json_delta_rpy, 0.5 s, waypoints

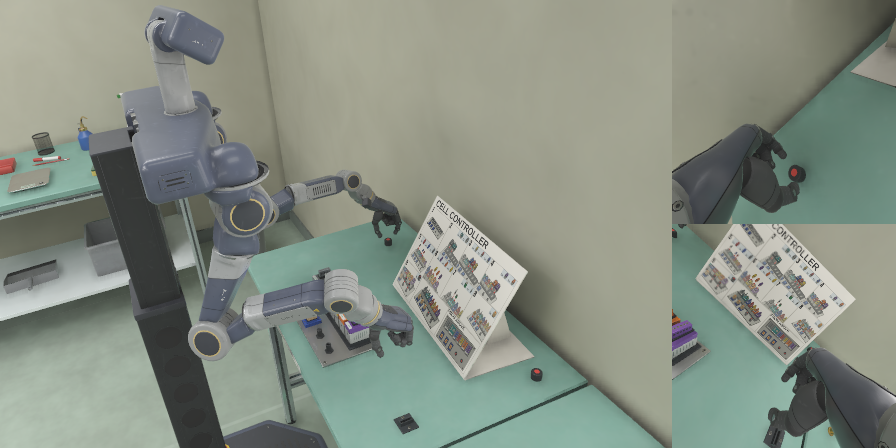R 329 -318 143, 0 0 -100, 100 9 0, 26, tips 15 19 124, 15 75 126, 6 43 74, -10 40 66, -21 39 60. L 618 277 47, 0 0 -100, -99 15 0, 23, tips 15 -21 124, 15 -73 125, 6 -44 73, -10 -40 66, -21 -39 59. Base. Camera -68 -1171 986, 29 82 -49, 92 -38 -9

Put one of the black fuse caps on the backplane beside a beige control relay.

{"right": {"position": {"x": 0.2, "y": -0.1, "z": -0.1}, "thumb": {"thumb_x": 0.2, "thumb_y": 0.3, "thumb_z": 0.3}, "index": {"index_x": -0.1, "index_y": -0.5, "index_z": 0.0}, "middle": {"middle_x": -0.1, "middle_y": 0.2, "middle_z": 0.3}, "ring": {"ring_x": 0.0, "ring_y": 0.0, "ring_z": -0.1}, "little": {"little_x": 0.3, "little_y": -0.1, "little_z": 0.1}}, "left": {"position": {"x": 0.3, "y": -1.9, "z": -25.7}, "rotation": {"roll": 0.0, "pitch": 0.1, "yaw": -0.1}, "grip": 0.26, "thumb": {"thumb_x": 0.0, "thumb_y": 2.0, "thumb_z": 1.0}, "index": {"index_x": 0.0, "index_y": -1.0, "index_z": 1.0}, "middle": {"middle_x": 0.0, "middle_y": 0.0, "middle_z": 1.0}, "ring": {"ring_x": 0.0, "ring_y": 0.3, "ring_z": -0.6}, "little": {"little_x": 0.1, "little_y": -0.8, "little_z": 0.2}}}
